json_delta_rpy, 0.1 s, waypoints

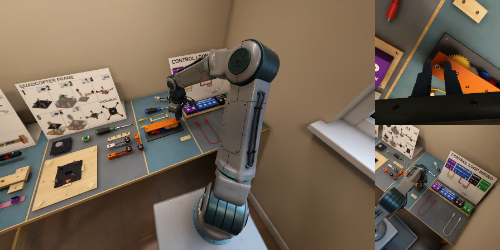R 549 8 77, 1 0 -100, -69 72 -1, 18. Base. Camera -1 127 643, 63 -19 -75, -29 -96 0

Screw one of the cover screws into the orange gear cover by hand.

{"arm": {"position": {"x": 0.1, "y": 0.0, "z": -1.1}, "rotation": {"roll": -0.5, "pitch": 0.6, "yaw": 51.0}}}
